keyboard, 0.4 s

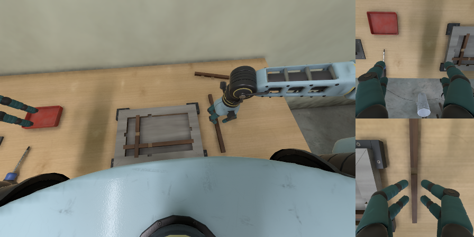R 174 508 233, 0 100 0, 99 0 10, 24, tips 19 -20 131, 19 20 131, -19 20 131, -19 -20 131. L -438 298 133, 0 100 0, 100 0 10, 112, tips 19 66 131, 19 -66 131, -19 -66 131, -19 66 131. Base. Head -6 66. Camera 557, 0 91 41, 100 0 0

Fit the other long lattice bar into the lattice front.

R> a2 f17 s1 q1
